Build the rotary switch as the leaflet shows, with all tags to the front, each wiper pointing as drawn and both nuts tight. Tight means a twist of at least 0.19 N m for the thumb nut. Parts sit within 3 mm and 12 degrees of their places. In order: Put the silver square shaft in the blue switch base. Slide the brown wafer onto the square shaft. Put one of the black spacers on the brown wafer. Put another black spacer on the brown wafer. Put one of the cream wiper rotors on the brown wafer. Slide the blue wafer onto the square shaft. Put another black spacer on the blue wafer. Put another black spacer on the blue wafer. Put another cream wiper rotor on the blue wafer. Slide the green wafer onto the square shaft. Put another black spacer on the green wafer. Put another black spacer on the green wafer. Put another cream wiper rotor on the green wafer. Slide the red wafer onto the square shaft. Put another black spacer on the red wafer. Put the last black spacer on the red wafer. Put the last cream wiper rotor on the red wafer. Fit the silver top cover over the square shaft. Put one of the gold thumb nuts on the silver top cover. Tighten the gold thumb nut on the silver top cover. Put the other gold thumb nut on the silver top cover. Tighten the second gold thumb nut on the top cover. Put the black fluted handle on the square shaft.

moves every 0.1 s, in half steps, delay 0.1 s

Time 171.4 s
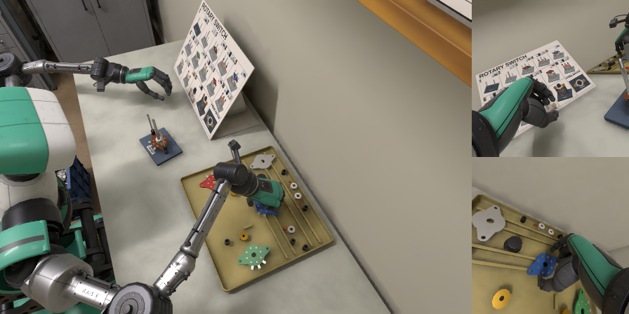C555 R528694346500600499599500510046t515505624i515588625m506544574r490540566l478539559e461658270 L443683444564575484423563486020t515470624i521436625m504435625r488435622l473433609e310673459

R500512500
R501512499
R501508499
R500506500
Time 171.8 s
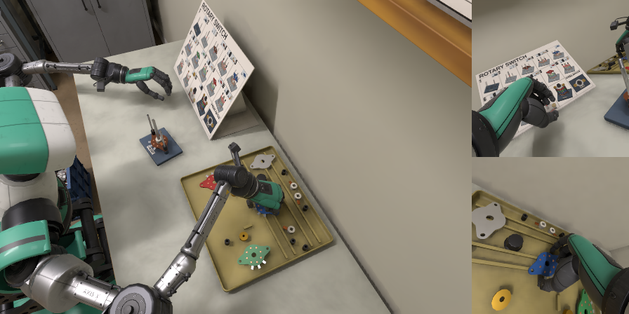C555 R528697346500600499599500510046t515505624i515588625m506544574r490540566l478539559e461659270 L443683444564575484423563486020t515470624i521436625m504435625r488435622l473433609e310673459

hold
R500502500
hold
R500500500
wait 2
Rt500506500i500495500
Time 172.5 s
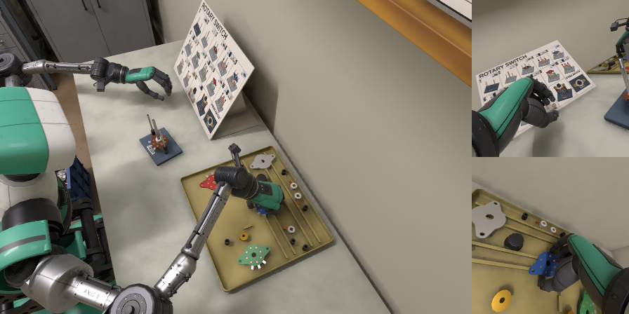C555 R528698346500600499599500510046t515505624i515588625m506544574r490540566l478539559e461660270 L443683444564575484423563486020t515470624i521436625m504435625r488435622l473433609e310673459

Ri500494500
Rt500506500
Rt500505500i500495500
Ri500495500
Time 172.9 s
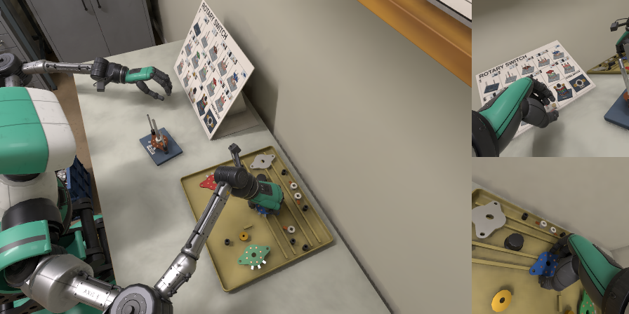C555 R528698346500600499599500510037t515511624i515582625m506544574r490540566l478539559e461660270 L443683444564575484423563486020t515470624i521436625m504435625r488435622l473433609e310673459

Rt500504500i500495500
Rt500502500i500498500
Rt500506500i500494500m500500498r500500499l501500499
Rt501511499i501490499m500500497r500500497l501500497
Ri501489499m500500497
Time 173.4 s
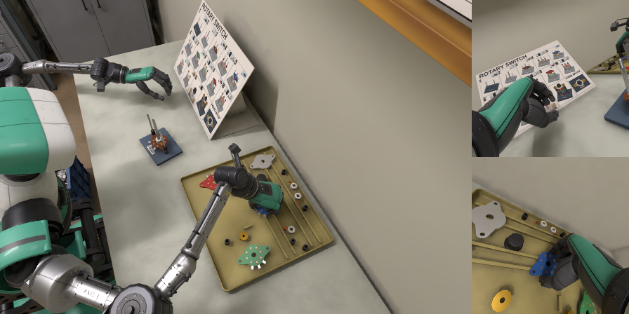C555 R528698346500600499599500510034t515513624i515579625m506544573r490540565l479539559e461660270 L443683444564575484423563486020t515470624i521436625m504435625r488435622l473433609e310673459

Rt501513499i501488499m500500497r500500497
R500498500m500500497r500500497l501501498
R499494501m500500497l501501498e499490501
R497490500i501488498m500500497r500500497l500501498
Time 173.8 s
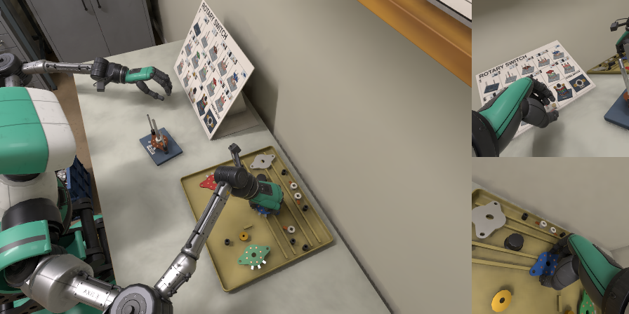C555 R528698346500600499599500510033t515514624i515579626m506544569r490540561l479540555e461660270 L443683444564575484423563486020t515470624i521436625m504435625r488435622l473433609e310673459

R499484499
R499480499m500500497r500501497l500500498
R500474500
R499476501m500500497r500501498l500501498
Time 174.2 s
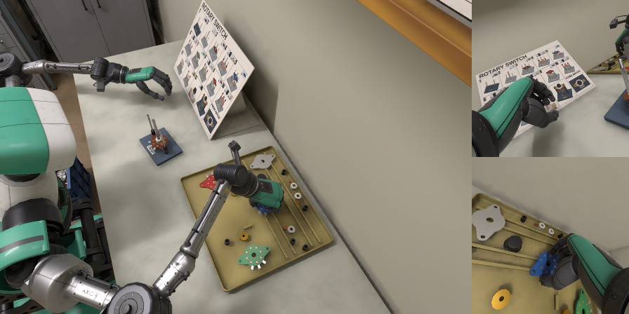C555 R528694346500600499599500510033t515514624i515579625m506544565r490541558l479540553e461657270 L443683444564575484424563486020t515470624i521436625m504435625r488435622l473433609e310673459

hold
Rm500501498r500501498
R500498497
hold
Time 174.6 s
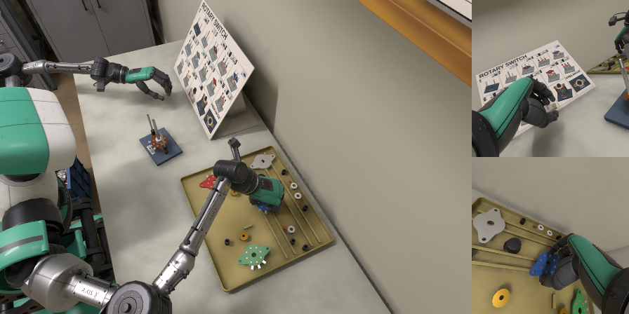C555 R528692346500600499599500510033t515514624i515579625m506544563r490542557l478541552e461657270 L443683444564575484423563486020t515470624i521436625m504435625r488435622l473433609e310673459

R497494500r499502499l500501499
R490486507
R482476513500502500500
R472466518500504500500
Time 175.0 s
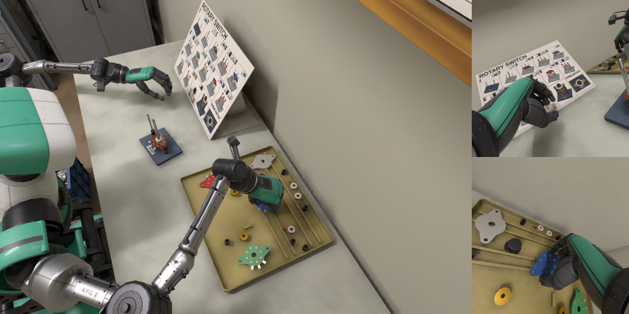C555 R527690347500600499599500510033t515514624i515579625m506545563r490543555l478542551e461657270 L443683444564575484423563486020t515470624i521436625m504435625r488435622l473433609e310673459

R462458522500506500500
R454452528500506500500
R450450532501506501500e496470521
R447456535501506501500e496468524
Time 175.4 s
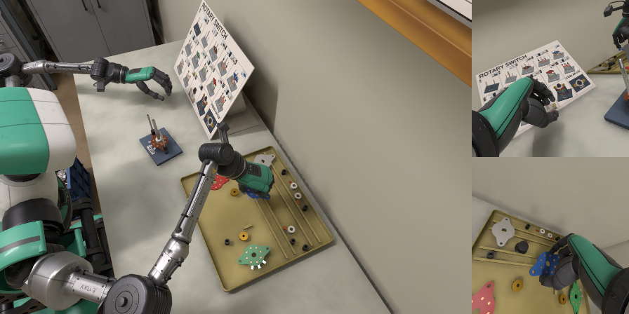C555 R519681352500600500600500506033t515514624i515579625m506545563r490543555l478542551e461653273 L443683444564575484423563486020t515470624i521436625m504435625r488435622l473433609e310673459

R446464537500508500500
R441464538500508500500
R439472535500508503500
R439470538501508501500
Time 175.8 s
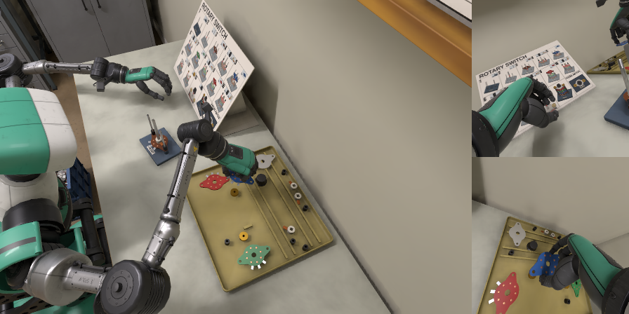C555 R506673361500600500600500500033t515514624i515579625m506545563r490543555l478542551e460646280 L443683444564575484423563486020t515470624i521436625m504435625r488435622l473433609e310673459

R439468541500508500500
R435468543500508500500e493468543
R433468544500508500500e488466544
R432472543501508501500e490470546
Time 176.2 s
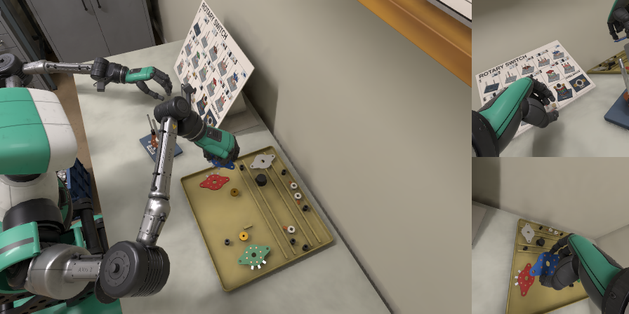C555 R492667369501600501600499494033t515514624i515579625m506545563r490543555l478542551e459640288 L443683444564575484424563486020t515470624i521436625m504435625r488435622l473433609e310673459

R432478543501508501500e491476547
R433478541501508501500e488474547
R434484540500510500500e486478550
R436486541500510500500e483480550
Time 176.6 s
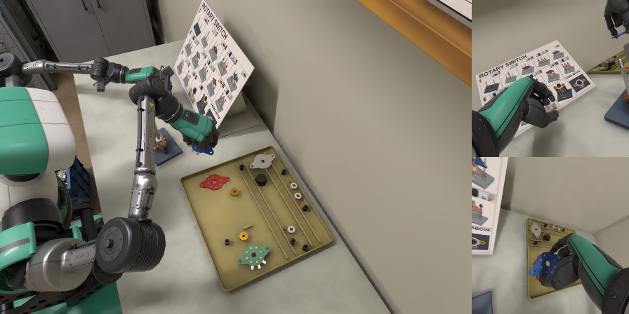C555 R480663377500600502599500488033t515514624i515579625m506545563r490543555l478542551e457636295 L443683444564575484423563486020t515470624i521436625m504435625r488435622l473433609e310673459

R435490543501508501500e484482551
R433492541501506501500e483482550
R433496541501506501500e480484550
R434502540500506500500e473480549
